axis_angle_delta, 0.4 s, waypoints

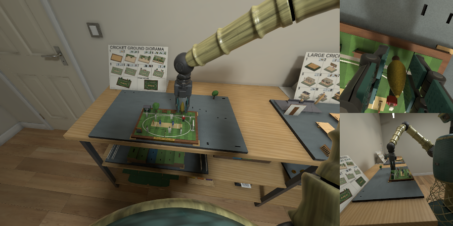R 652 -141 76, -2 -2 -100, -25 -97 3, 31. Base. Head -7 42. Camera 133 -11 514, 74 -9 -67, -12 -99 0

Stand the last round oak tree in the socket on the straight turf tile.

position: 0.4 -0.6 5.6; rotation: -0.11 -0.99 -0.10 0.3
base: 0.0 0.0 0.0
head: 0.1 0.0
